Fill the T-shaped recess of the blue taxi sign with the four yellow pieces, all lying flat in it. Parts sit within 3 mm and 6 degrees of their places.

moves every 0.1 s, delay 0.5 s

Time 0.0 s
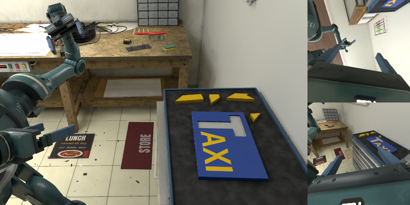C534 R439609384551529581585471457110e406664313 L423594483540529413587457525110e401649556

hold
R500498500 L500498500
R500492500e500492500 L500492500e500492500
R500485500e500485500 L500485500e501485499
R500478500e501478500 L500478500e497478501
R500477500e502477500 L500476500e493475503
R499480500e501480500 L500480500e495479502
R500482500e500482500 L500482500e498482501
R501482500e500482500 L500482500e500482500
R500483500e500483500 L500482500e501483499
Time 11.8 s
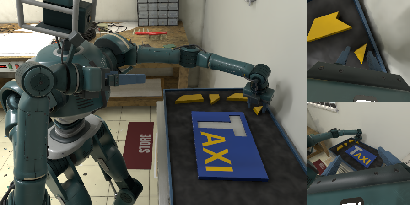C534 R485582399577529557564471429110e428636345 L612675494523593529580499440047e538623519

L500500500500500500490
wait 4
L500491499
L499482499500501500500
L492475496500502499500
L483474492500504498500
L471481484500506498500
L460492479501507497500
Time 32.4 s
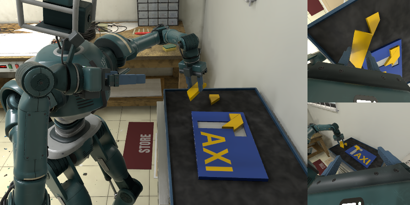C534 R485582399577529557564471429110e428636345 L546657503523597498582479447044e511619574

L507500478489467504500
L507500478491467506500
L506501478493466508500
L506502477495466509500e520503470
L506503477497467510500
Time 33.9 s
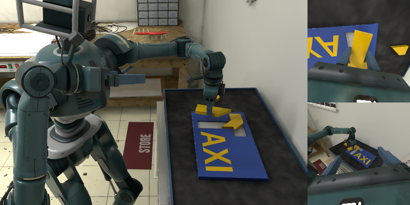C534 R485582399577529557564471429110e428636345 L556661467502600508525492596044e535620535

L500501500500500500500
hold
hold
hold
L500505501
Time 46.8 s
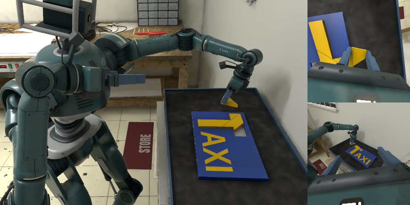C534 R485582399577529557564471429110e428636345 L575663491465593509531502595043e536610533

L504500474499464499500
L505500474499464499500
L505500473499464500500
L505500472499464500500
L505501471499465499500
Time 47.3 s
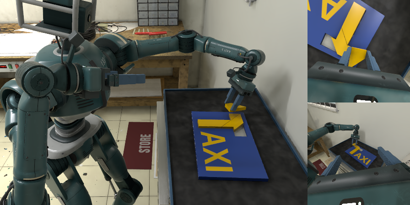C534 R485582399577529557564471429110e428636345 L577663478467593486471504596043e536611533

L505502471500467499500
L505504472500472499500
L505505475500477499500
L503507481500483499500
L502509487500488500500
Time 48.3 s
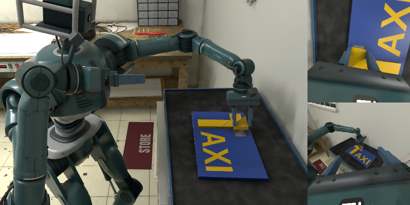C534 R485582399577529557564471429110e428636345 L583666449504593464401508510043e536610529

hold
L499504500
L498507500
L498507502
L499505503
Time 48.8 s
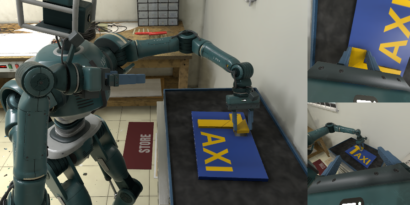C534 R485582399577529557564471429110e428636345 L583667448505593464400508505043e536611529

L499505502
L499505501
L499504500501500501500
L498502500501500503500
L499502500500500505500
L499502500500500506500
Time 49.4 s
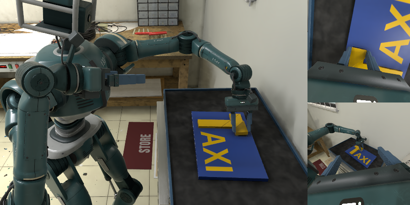C534 R485582399577529557564471429110e428636345 L582670448505593464400508505043e536612530

L499503500500500505500
L500504499500500503500
hold
hold
hold
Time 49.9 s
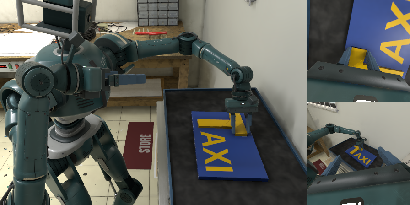C534 R485582399577529557564471429110e428636345 L582672448501593464400503506043e537613528

L500502500500500500535
hold
hold
hold
hold
hold
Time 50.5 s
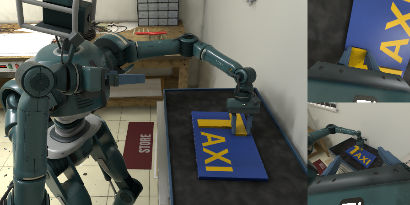C534 R485582399577529557564470429110e428636345 L582672448497593464400499506043e537614527

L499496499
L499488499
L499478500501499497500
L497471502503498494500
L491468506505498492500
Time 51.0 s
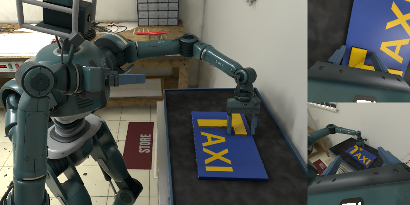C534 R485582399577529557564471429110e428636345 L582672448497593464400499506078e537614527

L483466511506498490500
L477467514507498489500
L473471515507498490500
L474475513506499491500
L477479512505499492500
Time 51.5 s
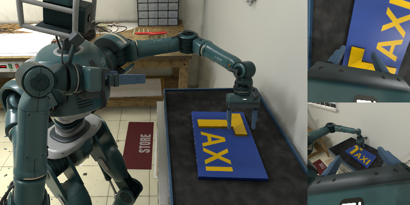C534 R485582399577529557564471429110e428636345 L581663449503594467400504504078e536607530

L481483510504499494500
L485487508504499495500e495489505
L490491505503499497500e496490502
hold
L499499500
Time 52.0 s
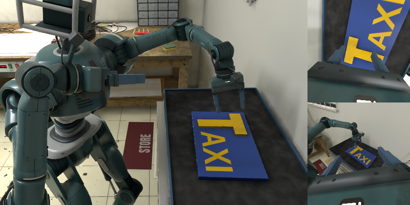C534 R485582399577529557564471429110e428636345 L569648456521595477402522502078e532599539

hold
hold
hold
hold
hold
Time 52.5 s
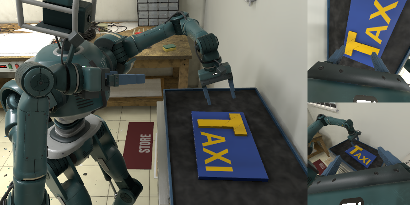C534 R485582399577529557564471429110e428636345 L562641459529594483405530502078e530595542

hold
hold
hold
hold
hold
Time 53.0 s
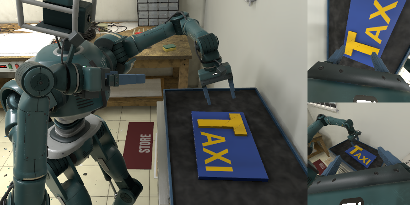C534 R485582399577529557564471429110e428636345 L562641459528594483404529502078e530594542

hold
hold
hold
hold
hold
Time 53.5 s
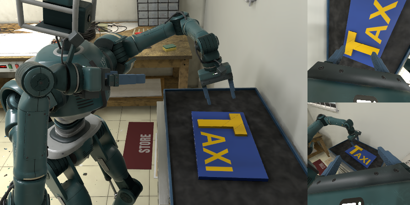C534 R485582399577529557564471429110e428636345 L562641459528594483404529502078e530594542

done
